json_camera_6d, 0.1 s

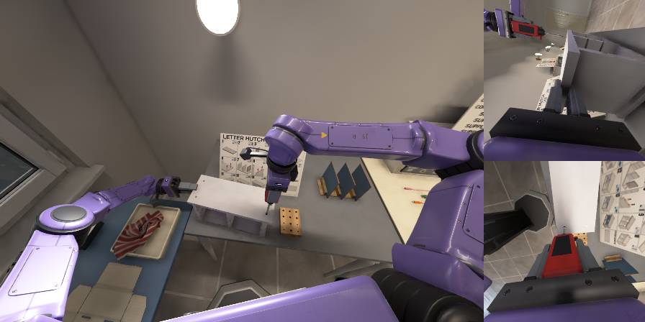R 92 90 488, -1 67 74, 14 -74 66, 46. L -201 119 691, 100 6 -4, -1 67 75, 16. Base. Head -10 48. Camera 761, 0 -67 -74
{"right": {"position": [0.092, 0.090, 0.488], "rotation": [-0.991, -0.109, 0.082, 0.136, -0.737, 0.662], "gripper": 0.046}, "left": {"position": [-0.201, 0.119, 0.691], "rotation": [-0.067, 0.744, -0.665, -0.012, 0.666, 0.746], "gripper": 0.016}, "base": [0.000, 0.000, 0.000], "head": [-0.176, 0.839]}

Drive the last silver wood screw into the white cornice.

{"right": {"position": [0.092, 0.094, 0.490], "rotation": [-0.990, -0.111, 0.082, 0.138, -0.738, 0.661], "gripper": 0.036}, "left": {"position": [-0.201, 0.118, 0.689], "rotation": [-0.067, 0.742, -0.667, 0.002, 0.669, 0.744], "gripper": 0.000}, "base": [0.000, 0.000, 0.000], "head": [-0.175, 0.839]}
